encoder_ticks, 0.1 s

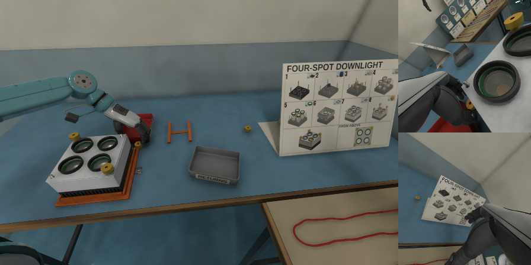R joints 134 41 -78 101 86 -98 59, 538 -181 332, 0 0 -100, 100 -1 0, 96, tips 15 -12 123, 21 106 124, 4 106 125. L joints 81 87 -73 96 122 -65 -65, 462 427 41, 1 0 -100, -43 90 0, 40, tips 15 -20 124, 21 -74 126, 4 -74 125. Torso joints 178. Base. Camera 201 39 438, 67 35 -66, 46 -89 0
3571,2515,1155,3197,3022,935,2725,96,15,-12,123,21,106,124,4,106,125,2975,3039,1216,3137,3431,1307,1304,40,15,-20,124,21,-74,126,4,-74,125,178,0,0,2048

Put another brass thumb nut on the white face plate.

3571,2515,1155,3197,3022,935,2725,96,15,-12,123,21,106,124,4,106,125,2977,3036,1219,3144,3425,1311,1319,40,15,-19,125,21,-74,125,4,-74,125,178,0,0,2048
